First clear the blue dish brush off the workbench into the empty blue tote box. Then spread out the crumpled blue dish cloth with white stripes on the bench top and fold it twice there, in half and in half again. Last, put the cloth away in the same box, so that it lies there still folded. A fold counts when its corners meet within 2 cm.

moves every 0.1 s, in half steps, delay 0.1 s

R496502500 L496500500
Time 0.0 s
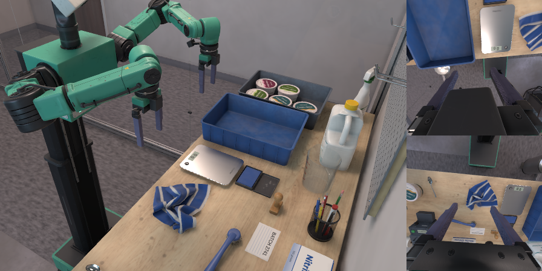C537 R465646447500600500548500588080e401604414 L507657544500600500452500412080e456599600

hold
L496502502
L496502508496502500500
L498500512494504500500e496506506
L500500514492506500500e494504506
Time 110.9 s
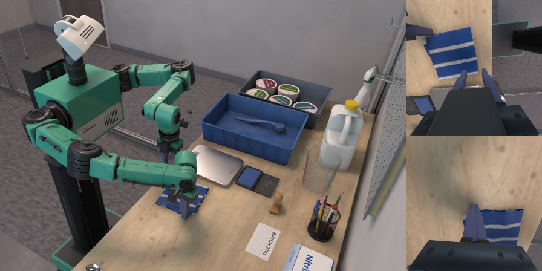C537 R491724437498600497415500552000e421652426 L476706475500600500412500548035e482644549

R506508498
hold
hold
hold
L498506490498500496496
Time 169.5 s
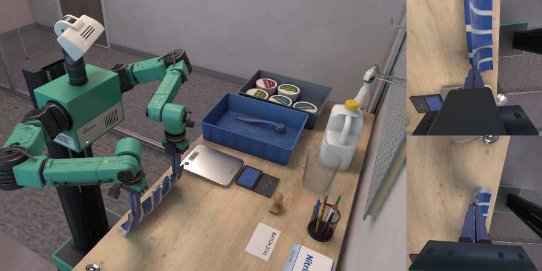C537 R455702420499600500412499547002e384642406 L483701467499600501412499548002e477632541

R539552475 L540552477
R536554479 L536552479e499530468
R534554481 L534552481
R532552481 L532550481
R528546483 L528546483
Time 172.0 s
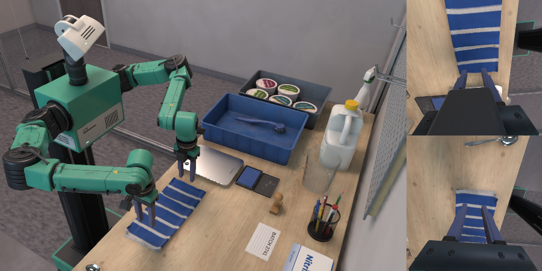C537 R463705415500600500411500545034e389643407 L491705464500600500412500547034e477635538

R506502492502444500500 L467498477488470500500
R508502490502438500500 L463500473484466500500
R506502490500436500500 L461500473484466500500
R506502492500436500500 L461498475486464500500e496488502
R506502492502436500500 L461498475486464500500e494486498
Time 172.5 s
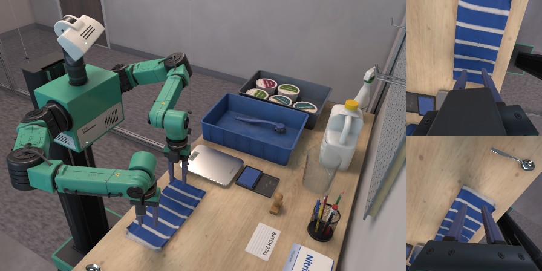C537 R465704413499600501400499498034e392644408 L483704459501599488402503522034e477633539

R504502492502436500500 L463498473484466502500e496492498
R504502490502436500500 L465500471484466502500
R506502490502436500500 L467500473486466500500
R504504492502438498500 L467500473486466500500
R504504492500438498500 L467500471484464502500
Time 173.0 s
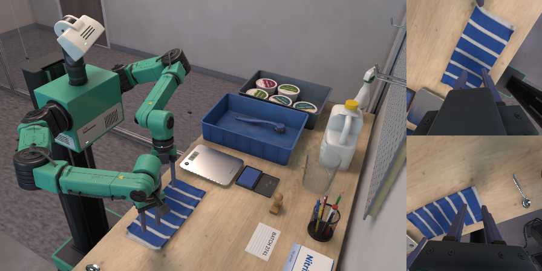C537 R467704410497600502419499441034e395645409 L474703451506597476401503488034e475630538

R504504492500440500500e524496511 L465502469484464500500
R506508492502458500500 L455506455488468498500
R508510490504478498497 L443512437492470494497e466494429
R506516486504492496500 L436516421494470492500e452500409
R504518488504498496496 L436518415494470492496e444514405
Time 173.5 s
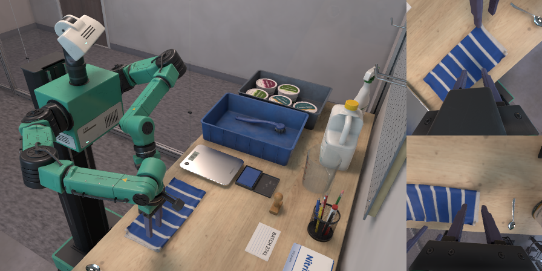C537 R470706408497600502451501413034e398646410 L463704440516593469410501457034e470627528

R504518490504500498500 L438520413494470492500e436526407
R506516494504500498500 L442520421494474492500e438544415
R502512498 L463512451494484494500e477556452
L486506482e516560488
Le530562503
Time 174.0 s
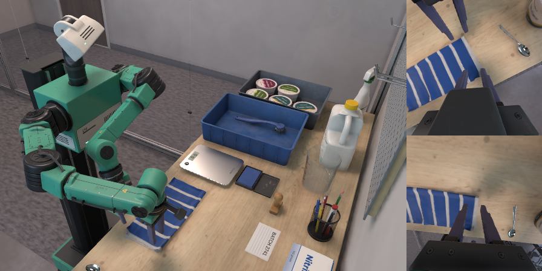C537 R472710406499600506452505412030e399648410 L449709420530591470423505437030e455635506

L500502502e526564505
Le520566506
Le512568502
R496502498 L494504492500496498500
R498506498 L488508482500492496500
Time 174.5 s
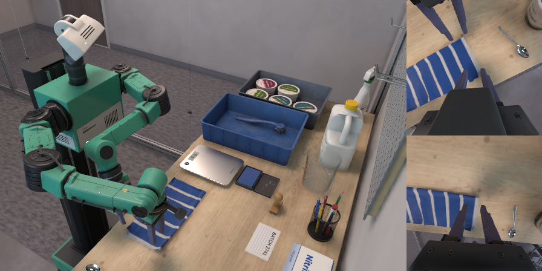C537 R472710406499600506452504412030e399647410 L449709420530590469423504437030e460652506

L486508482
hold
hold
hold
L496500500
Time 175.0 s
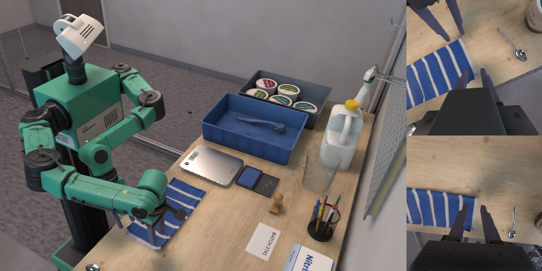C537 R472710405499600506452505412030e400647410 L447710417532590471425505434030e456654503

hold
hold
R494502500
L496500500
hold
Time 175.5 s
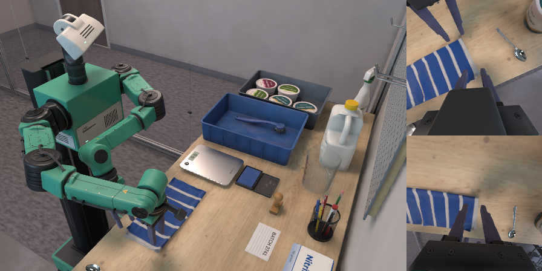C537 R472710405499600506452504412030e399647410 L447709417532590470425505434030e456654503

hold
R492540502 L500542496
R490576502 L504578492
R492574500 L502574492
R494550500 L500550496
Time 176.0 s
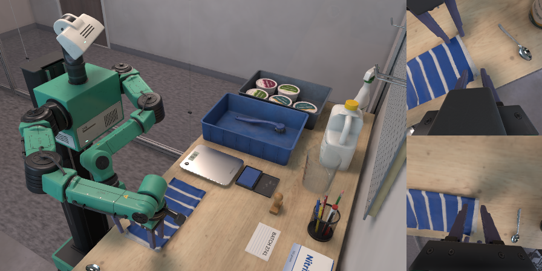C537 R471718406498600506452504412030e399651410 L447717417532590471425505434030e455658502

R494524502500500498500 L496524500
L496508502
R496506500
R496506500502500500470 L498504500500500500470
hold
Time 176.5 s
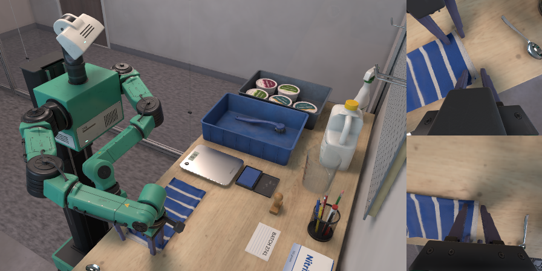C537 R471724406499600505452504412030e399653410 L447724416533590470425505434030e455661502

hold
hold
hold
hold
R498502500 L498502500
R504484510 L504484512500496502500
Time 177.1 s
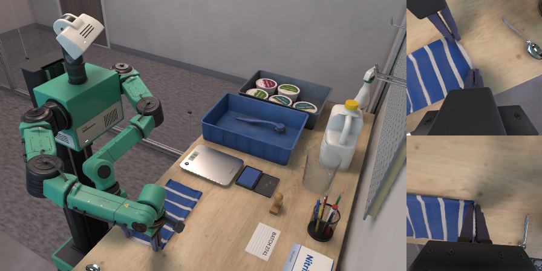C537 R471724406499600506452505412005e399653410 L448723416533590470425505434002e455661502

R510462522 L511462524500494502500
R513446530 L513450530502494500500
R511448530 L511452530502494500500
R504468518 L504470518
hold
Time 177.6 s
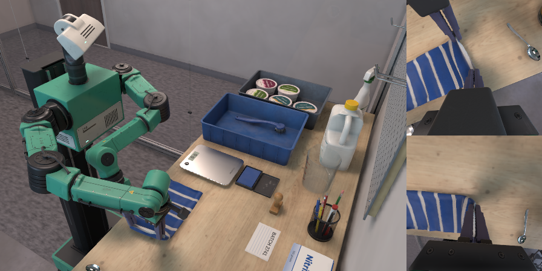C537 R474715412499600506452505412004e401649411 L451714422533590471428505431002e461657506

hold
hold
hold
hold
R498500502 L498502502500498500500
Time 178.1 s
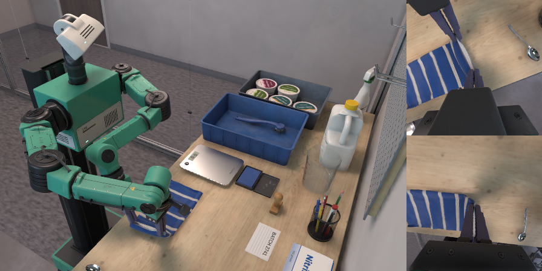C537 R474713412499600507452505412004e401649411 L451713423533590472428505431002e461656507

hold
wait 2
L496502500
hold
R498498504 L498498504
R502490510498500500500 L502492510498496500500
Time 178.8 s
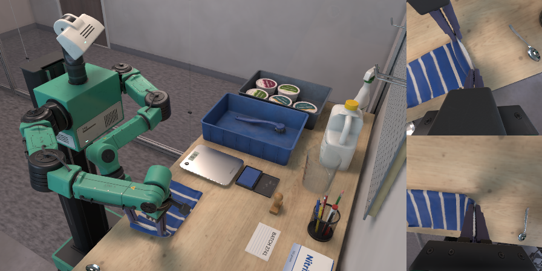C537 R474713413499600506452505412004e401649411 L451713423534590472429505430002e461657507

R508476522496500502500 L511476524498492502500
R517460538494500502500 L519458540498486504500
R523450552494500502500 L523450552496480504500
R525450557496500502500 L527452557494476504500e541482549
R527458557496500502500 L529460561490476508500e541484559
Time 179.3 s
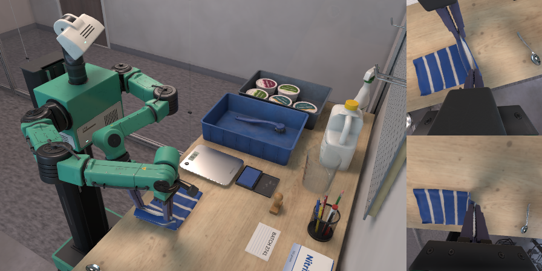C537 R480703422497600503452501412004e406645415 L456703432535590472437500422002e468654513

R527470559 L529470561486474510500
R529484561 L529484561484472510500
R529498559 L529500561482472510500
R527516557 L529516561480474510500
R525528557 L527528559480474510500
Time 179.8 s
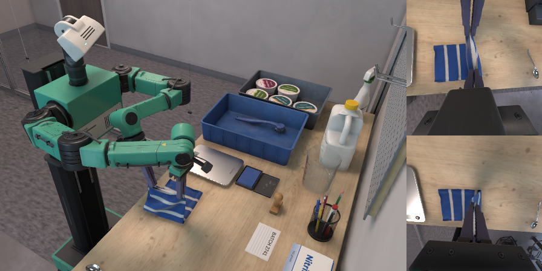C537 R488698438496600501452499412004e417642424 L465698449534588466459482411002e478654531

R523536554 L525536555480476508500
R521538548 L523540550482480506500
R519542542 L521542546484484506500
R517546538 L519544542484484504500
R513540532 L515538534486488502500
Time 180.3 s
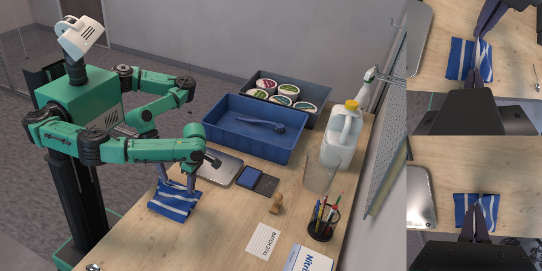C537 R496708452496600501452499412004e426647434 L473707463535584458478463410002e482664553

R504526520 L508526522492492502500e493510546
R500514508 L502516510496496502500e497498528
Le498498514
hold
L496500500
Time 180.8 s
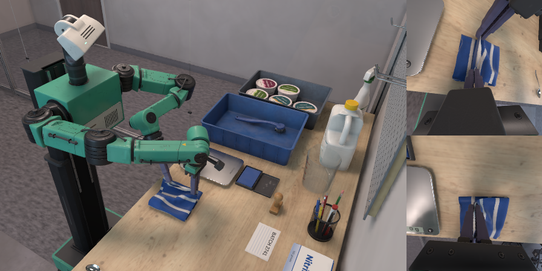C537 R498713456496600501452499412004e428650439 L475712468536582454483458411002e481668563

R494500500
R496508506 L500508506
R498522512 L506522512
R500532516 L512530518
R502532518 L514530520
